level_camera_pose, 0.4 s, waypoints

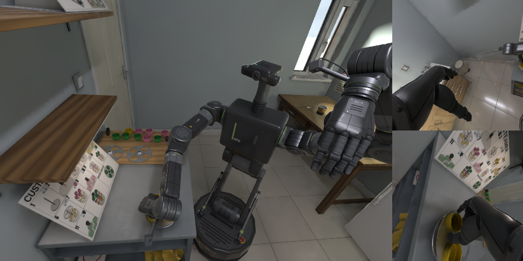R -118 722 423, 13 94 32, -92 0 39, 40, tips 15 9 124, 15 84 126, 6 43 73, -10 41 64, -21 40 58. L 317 255 320, 0 100 0, 56 0 83, 96, tips 15 12 123, 21 -106 124, 4 -106 125, -13 -107 122, -28 -104 102. Base. Camera 783, 5 56 83, 100 -9 0
R470680356513594532408500539040t500500500i500500500m500500500r500500500l500500500 L579564330500600500556500583096t500500500i500500500m500500500r500500500l500500500 B500500500

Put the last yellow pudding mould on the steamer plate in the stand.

R470678356513594532408500539040i500499500m500500501r500500501
